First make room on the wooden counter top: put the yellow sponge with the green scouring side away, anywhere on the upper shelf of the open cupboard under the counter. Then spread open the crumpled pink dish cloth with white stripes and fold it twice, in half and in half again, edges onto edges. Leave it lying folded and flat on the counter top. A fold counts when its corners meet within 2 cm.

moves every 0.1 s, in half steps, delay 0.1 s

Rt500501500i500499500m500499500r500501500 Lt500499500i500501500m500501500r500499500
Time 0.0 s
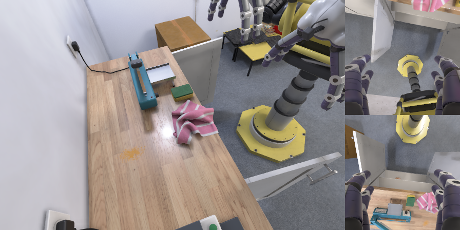C552 R559595441500600500544500410202t529383735i529616735m471616735r471384735e556527558 L599603360500600500456500590202t529617735i529383735m471383735r471617735e698541300

R496500501500490503500t500512500i500488500m500488500r500512500 L491502503500502503500t500488500i500512500m500512500r500488500
R490502504500474506500 L477504508498504510500
R481506507501456510500t500510499i500489499m500489499r500511499 L467508512497506514500t500490500i500511500m500511500r500489500
R476508509501444513500t500506499i500490499m500490499r500510499e464538506 L464508514497506517500t500494500i500511500m500511500r500489500
R476508509500438514500t500505500i500489500m500489500r500511500e454550510 L463508513497506517500t500495500i500511500m500511500r500489500
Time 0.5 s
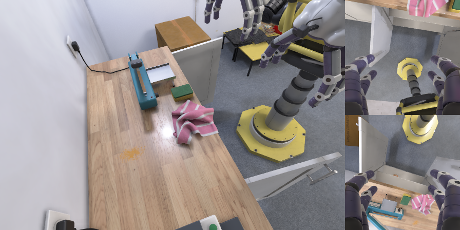C552 R556595442495600500564503423180t529397734i529602735m471602735r471398735e554529559 L594604362493600499459499591180t529603735i529397735m471397735r471603735e698541301

R474510511501438516500t500506500i500488500m500488500r500512500 L461508514498506518500t500495500i500511500m500511500r500489500
R474508511501440516500t500508500i500488500m500488500r500512500 L461508514498508518500t500493500i500511500m500511500r500489500
R476508509501440516500t500508500i500488500m500488500r500512500 L463508513498508518500t500492500i500511500m500511500r500489500
R474508511504440516500t500508500i500488500m500488500r500512500 L460508513498506518500t500492500i500511500m500511500r500489500
R473508512505440517500t500508500i500488500m500488500r500512500e488528522 L461508514498506518500t500491500i500511500m500511500r500489500
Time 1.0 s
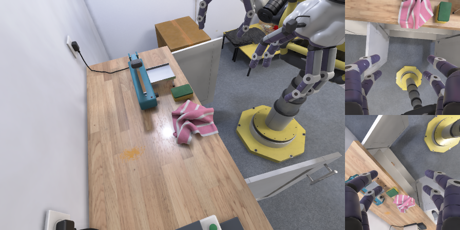C552 R549598445483598493595514472149t529409734i529583734m471583734r471417734e545541563 L583606365479598496465496594151t529592735i529416735m471416735r471584735e696542301

R474508511505440517500t500509500i500488500m500488500r500512500e489528524 L463508513498508518500t500491500i500511500m500511500r500489500
R474508511507442519500t500510500i500488500m500488500r500512500e489528524 L463508513498508518500t500491500i500511500m500511500r500489500
R471508510508442520500t500510500i500488500m500488500r500512500e488530522 L460510513498506518500t500491500i500512500m500512500r500488500
R474508511508442520500t500510500i500488500m500488500r500512500e489532524 L463510513498506518500t500490500i500512500m500512500r500488500
R474508511509442522500t500510500i500488500m500488500r500512500e491532525 L464508514498508518500t500490500i500512500m500512500r500488500
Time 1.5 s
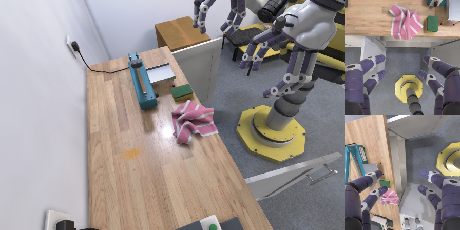C552 R541599447473595486591530529115t529424734i529564734m471564734r471436734e541549569 L572609368465594495471494596118t529577735i529433735m471433735r471567735e694544301

R474508511511442523500t500511500i500488500m500488500r500512500e492532527 L461508514499508520500t500490500i500512500m500512500r500488500e503504494
R474508511511444523500t500512500i500488500m500488500r500512500e493532528 L460510513499508520500t500489500i500505500m500505500r500495500
R474508511513444523500t500512500i500488500m500488500r500512500e493532528 L463508513498508518500t500489500i500505500m500505500r500495500
R473508512513444523500t500512500i500488500m500488500r500512500e495534530 L463508513498508518500t500488500
R474508511515446524500t500512500i500488500m500488500r500512500e496534531 L463510513498506518500t500497499i500507499m500507499r500493499
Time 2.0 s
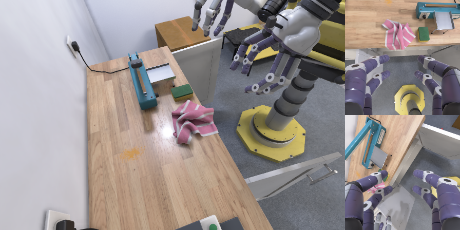C552 R533601449463591479554539574078t529443734i529546734m471546734r471454735e538558577 L561611372451587496479493597088t529560735i529446735m471446735r471555735e693545300

R473508512515446527500t500512500i500488500m500488500r500512500e499534531 L461510514498506518500t500489498i500519496m500519496r500481496
R474510511516446529500t500512500i500489500m500489500r500511500 L461510514498508518500t500495499i500505499m500505499r500495499
R473510512518446527500t500512500i500495500m500495500r500505500 L461510512498508518500t500498500i500494501m500494501r500506501
R473510512518448527500t500512500i500496500m500496500r500504500 L463510510498508518500t500503501
R474508511517448530500t500501500 L461510512498508518500i500493501m500493501
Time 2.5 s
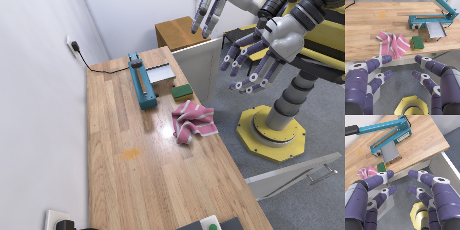C552 R526603452455584471500533595043t529462734i529531734m471531734r471469734e538568585 L550613375438579497486493599074t529551734i529452734m471452734r471549734e691547300

R474508511519448532500t500506498i500487496m500487496r500513496e506540538 L460510513498508518500
R473508512519448532500t500505500i500499500m500499500r500501500e510542543 L463512513498506518500
R473508512517448530500t500509498i500491497m500491497r500509497e511548544 L463510513498506518500
R477508511516456526500t500502501i500506502m500506502r500494502 L463508513498508518500
R480508508512466522500 L461512512498508518500
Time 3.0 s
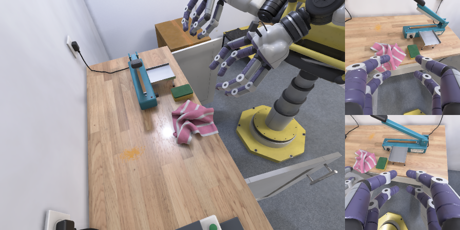C552 R518605454449577461448508585025t529472733i529523732m471523732r471477732e539580595 L539615379427568499493494600080t529553734i529448734m471448734r471552734e687551299

R487502504507478513500 L463514513498508518500
R496502504501492504500 L463514516498506516500
L463514516498506516500
L466516516498506516500e480524499
R499500499500500500500 L467518517498506516500e480526499
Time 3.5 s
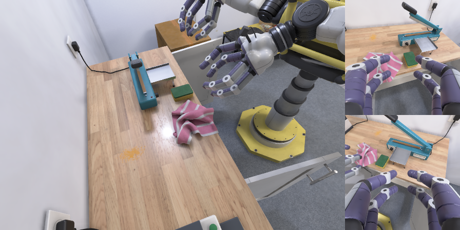C552 R516606455448574457436500577033t529471734i529529734m471529734r471471734e540586599 L529618383419558502499496600080t529553734i529448734m471448734r471552734e682557299

L467516520498506516500e477530499
L467520520498506516500
L470524520498504513500
L472524523498504513500
L474524525498504510500
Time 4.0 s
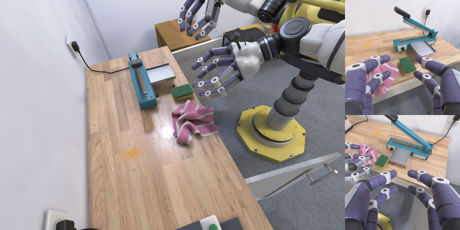C552 R516606455448574457436500577033t529471734i529529734m471529734r471471734e540586599 L520623388413549505504498600080t529553734i529448734m471447734r471552734e675564300

L475526526500504508500
L475526526500504508500e471534508
L477526525500502508500e473530509
L478524523500502508500
L485518517
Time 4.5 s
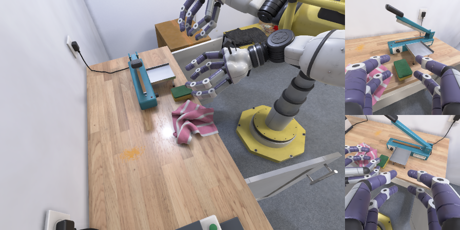C552 R516606455448574458436500577033t529471734i529529734m471529734r471471734e540586599 L513629395410543506507499600080t529553734i529448734m471448734r471552734e667572303

L494510508500502503500
hold
hold
L499504499
L490514501
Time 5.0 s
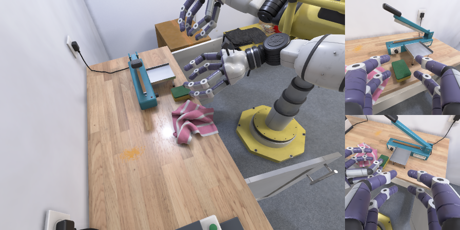C552 R516606455448574457436500577033t529471734i529529734m471529734r471471734e540586599 L512631396409541507508500600080t529553734i529448734m471447734r471552734e665576303

L481524504
L474534505
L473536503
L476532504
L479526504
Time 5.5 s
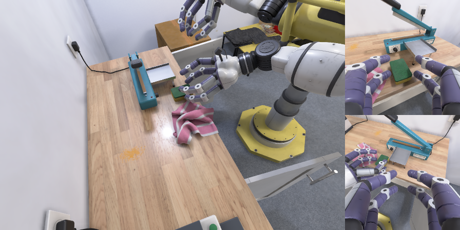C552 R516606455448574457436500577033t529471734i529529734m471529734r471471734e540586599 L506638397409541507508500600080t529553734i529448734m471448734r471552734e661581305

L489516502
hold
hold
hold
Lt500494500i500506500m500506500r500494500
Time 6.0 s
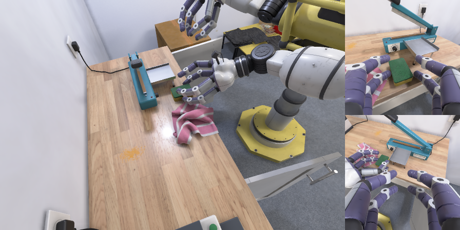C552 R516606455448574457436500577033t529471734i529529734m471529734r471471734e540586599 L504641398409541507508500600080t529553734i529448734m471447734r471552734e659585306

Lt500488500i500512500m500512500r500488500
Lt500488500i500512500m500512500r500488500
Lt500488500i500512500m500512500r500488500
Lt500488500i500512500m500513500r500488500
Lt500488500i500512500m500513499r500487499
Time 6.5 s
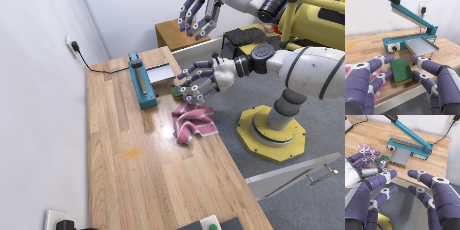C552 R516606455448574457436500577033t529471734i529529734m471529734r471471734e540586599 L504641398409541507508500600049t529537735i529462735m471458735r471541735e659585306

Lt500494500i500506500m500503499r500498499
Lt500494498i500510497m500515496r500486496
Lt500496500i500504500m500504499r500497499
Lt500493498i500510497m500515496r500486497
Lt500484494i500523491m500529490r500472491
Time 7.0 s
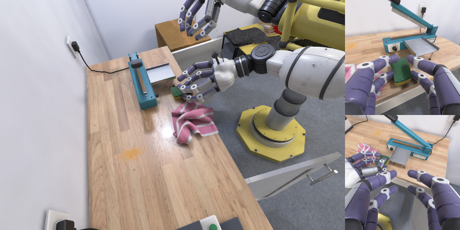C552 R516606455448574457436500577033t529471734i529529734m471529734r471471734e540586599 L504641398409541507508500600024t529525734i529475733m471462735r471537735e659585306

Lt500497499i500505499m500511497r500491498
Lt500491497i500513496m500522493r500480493
Lt500503502i500496503m500507498r500494499
Lt500494498i500509497m500521493r500480494
Lt500504503i500496503m500506499r500496500
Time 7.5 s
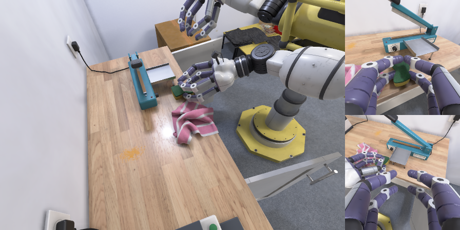C552 R516606455448574457436500577033t529471734i529529734m471529734r471471734e540586599 L504641398409541507508500600000t529515731i529489730m471470734r471529733e659585306

Lt500510504i500485505m500505501r500496502
Lm500506501
Lm500509500r500493501
Lm500512498r500490499
Lm500513497r500488498
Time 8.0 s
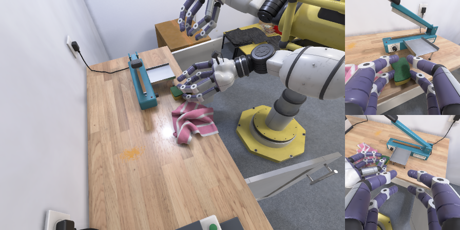C552 R516606455448574457436500577033t529471734i529529734m471529734r471471734e540586599 L504641398409541507508500600023t529524735i529476734m471467737r471532737e659585306

L499496499m500514496r500487496e501492501
L501480499m500515495r500487496e506478503
L506460497m500516494r500486495e513464502
L516446493m500517494r500486495
L522444488m500517494r500486495
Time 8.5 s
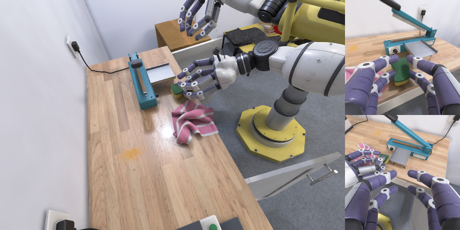C552 R516606455448574457436500577033t529471734i529529734m471529734r471471734e540586599 L505635397409540507508500600024t529524735i529475734m471471736r471529736e660581306

L527452485m500517494r500486495
L524464488m500517494r500486495
L513480493m500517494r500486495
Lm500517494r500486495
Lm500518493r500486495
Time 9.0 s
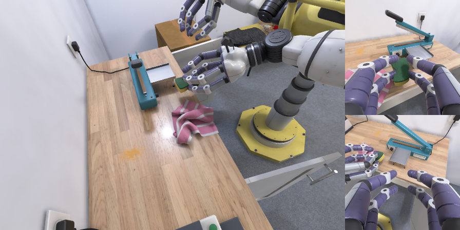C552 R516606455448574457436500577033t529471734i529529734m471529734r471471734e540586599 L510626394409541507508499600024t529524735i529475734m471473735r471526735e666573303

Lr500486496
L501500499m500518493r500486496
L511500500500496497500r500485496
L530498502500490494500m500518494
L552494509500482489500e505454523
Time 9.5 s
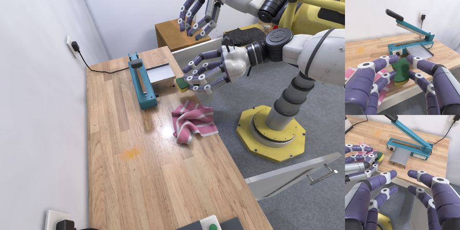C552 R516606455448574457436500577033t529471734i529529734m471529734r471471734e540586599 L512626394409542506506499600024t529524735i529475734m471474735r471526735e666573303

L570492511501474483500e505434537
R501500501 L580492512501470480500e501430545
L585496511502468479500m500518494r500484495e498432551
L583508507501466477500
L580526507501466477500
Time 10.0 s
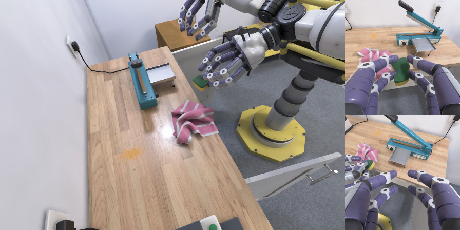C552 R516606455448574457436500577033t529471734i529529734m471529734r471471734e540586599 L532625396417554487483497598024t529525735i529475734m471475735r471526735e668559310

L569554501499468482500m500518493r500484495
L553580495499472487500
L531602490497478494500e459520536
R499500499 L515612486497484497500r500484495e455534531
L505610485497488500500e455546523
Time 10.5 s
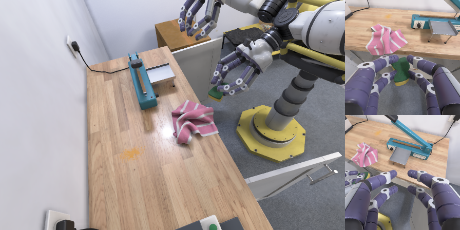C552 R516606455448574457436500577033t529471734i529529734m471529734r471471734e540586599 L546644394427561469461499592024t529525735i529475734m471475735r471526735e662557320

L505610487499488501500e456552520
L505612487497490503500r500483494e456558520
L503610486497490503500e458558520
L502612484499490501500e460562519
L498608483499492501500e463564519
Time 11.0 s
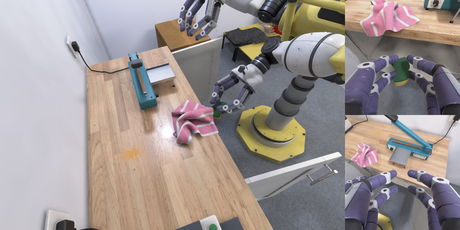C552 R516606455448574457436500577033t529471734i529529734m471529734r471471734e540586599 L547673390429559461452500587024t529525735i529475734m471475735r471525734e650571325

L491610481499494501500e466566516
L481604477499494501500
L471600472500496500500
L461596468500498500500
L456590465
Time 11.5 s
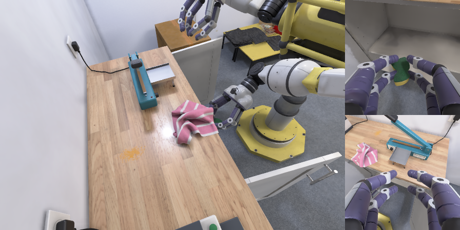C552 R516606455448574458436500577033t529471734i529529734m471529734r471471734e540585599 L542701383431557456446500584024t529525735i529475734m471475735r471525734e641589329

L450586465
L456570468e493546498
L468550475
L482526487
hold
